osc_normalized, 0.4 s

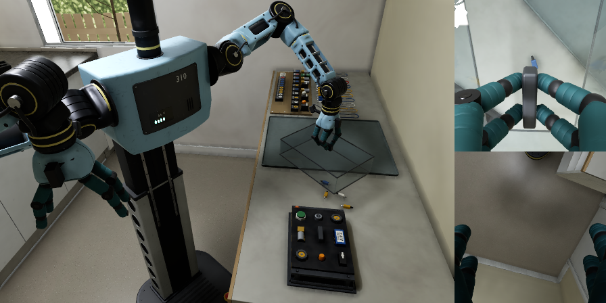R 329 -333 495, 0 0 -100, 57 82 0, 112, tips 19 -66 131, 19 66 131, -19 66 131, -19 -66 131. L 299 516 190, -1 0 -100, 18 98 0, 7, tips 19 11 129, 19 -12 130, -19 -12 130, -19 11 130. Base. Camera 800 -414 881, -61 54 -58, 69 72 -5

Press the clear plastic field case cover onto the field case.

[0.000, 0.000, 0.000, 0.000, 0.000, 0.000, -1.00, 0.000, 0.000, 0.000, 0.000, 0.000, 0.000, 0.000, 0.000, 0.000, 0.000, 0.000, 0.000, 0.268, -0.398, 0.015, 0.007, -0.001, -0.274, 1.00, 0.000, 0.000, 0.000, 0.000, 0.000, 0.000, 0.000, 0.000, 0.000, 0.000, 0.000, 0.000, 0.000, 0.000, 0.000]
